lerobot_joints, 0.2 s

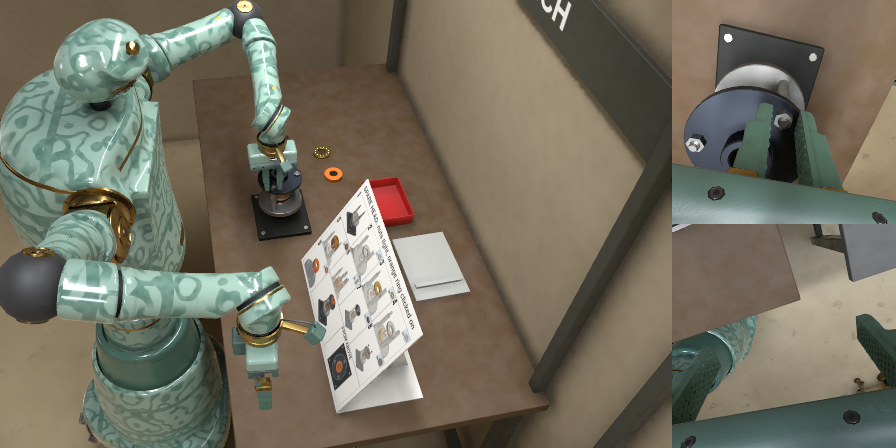R joints 12 129 -16 115 147 -82 34, 330 -465 319, 1 0 -100, 0 -100 0, 110. L joints 103 37 -110 123 113 -88 27, 365 135 160, 0 0 -100, -100 -10 0, 20. Torso joints 392. Base. Camera 347 -1014 1290, 10 66 -74, 99 -10 5
{"right_j1.pos": 11.9, "right_j2.pos": 129.1, "right_j3.pos": -16.5, "right_j4.pos": 114.9, "right_j5.pos": 147.4, "right_j6.pos": -81.8, "right_j7.pos": 33.5, "right_grip.pos": 100, "left_j1.pos": 102.8, "left_j2.pos": 36.9, "left_j3.pos": -110.0, "left_j4.pos": 123.1, "left_j5.pos": 113.2, "left_j6.pos": -88.1, "left_j7.pos": 26.9, "left_grip.pos": 18, "t1.pos": 391.7, "forward.pos": 0.0, "left.pos": 0.0, "turn_left.pos": 0.0}

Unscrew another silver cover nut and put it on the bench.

{"right_j1.pos": 11.8, "right_j2.pos": 129.1, "right_j3.pos": -16.5, "right_j4.pos": 114.9, "right_j5.pos": 147.4, "right_j6.pos": -81.8, "right_j7.pos": 33.5, "right_grip.pos": 100, "left_j1.pos": 99.6, "left_j2.pos": 37.7, "left_j3.pos": -106.5, "left_j4.pos": 123.0, "left_j5.pos": 113.3, "left_j6.pos": -91.8, "left_j7.pos": -0.8, "left_grip.pos": 18, "t1.pos": 391.8, "forward.pos": 0.0, "left.pos": -0.1, "turn_left.pos": 0.0}
